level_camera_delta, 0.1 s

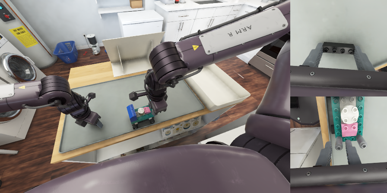R 42 418 221, 0 100 0, -34 0 94, 28. L -271 511 188, 0 100 0, 95 0 -33, 62. Base. Head -12 54. Camera 540, 0 81 59, 100 0 0

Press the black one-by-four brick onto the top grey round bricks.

R500487500500500500500 L501488500500500500490
